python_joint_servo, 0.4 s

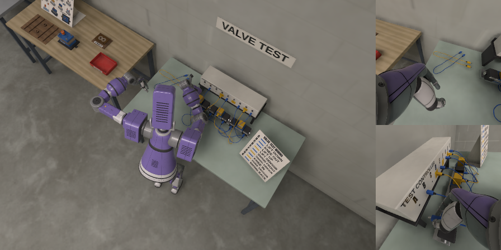R joints 71 1 -47 75 2 -114 151, 603 -53 185, 59 14 -80, -18 -93 -30, 1, tips 15 35 123, 16 58 124, 6 45 63, -10 43 56. L joints 87 87 -71 113 94 -62 61, 420 308 243, -17 -59 -79, -85 -32 42, 14, tips 15 -26 124, 15 -68 125, 6 -44 74, -10 -40 66. Torso joints 494. Base. Camera -591 -366 2198, 39 12 -91, 35 -94 2
right.servo_j([1.243, 0.017, -0.827, 1.313, 0.041, -1.990, 2.640])
right.gripper.move(0.001)
right.move_thumb(0.015, 0.035, 0.123)
right.move_index(0.016, 0.058, 0.124)
right.move_middle(0.006, 0.045, 0.063)
right.move_ring(-0.010, 0.043, 0.056)
left.servo_j([1.510, 1.513, -1.232, 1.976, 1.640, -1.075, 1.062])
left.gripper.move(0.014)
left.move_thumb(0.015, -0.026, 0.124)
left.move_index(0.015, -0.068, 0.125)
left.move_middle(0.006, -0.044, 0.074)
left.move_ring(-0.010, -0.040, 0.066)
torso.move(0.494)
base.move(0.000, 0.000, 0.000)

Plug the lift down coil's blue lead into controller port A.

right.servo_j([1.442, 0.095, -1.088, 1.174, 0.385, -1.974, 2.888])
right.gripper.move(0.000)
right.move_thumb(0.018, 0.053, 0.117)
right.move_index(0.019, 0.041, 0.117)
right.move_ring(-0.010, 0.044, 0.056)
left.servo_j([1.512, 1.516, -1.230, 1.977, 1.642, -1.076, 1.060])
left.move_thumb(0.014, -0.026, 0.124)
left.move_middle(0.006, -0.043, 0.074)
